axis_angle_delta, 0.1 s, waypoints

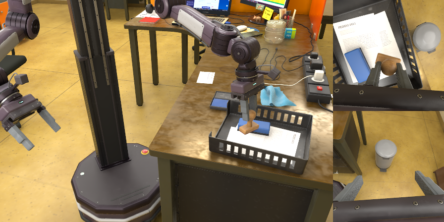R 449 -293 911, 56 41 -72, 74 -64 21, 110. L 611 309 877, 20 4 -98, 28 -96 2, 30. Camera 1209 -262 1403, -76 36 -54, 45 89 -4

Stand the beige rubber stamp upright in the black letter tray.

right position: -0.1 0.0 0.0; rotation: -0.20 0.04 -0.98 0.2
left position: 0.9 1.0 -6.1; rotation: 0.09 -0.27 0.96 0.8; gripper: 0.0
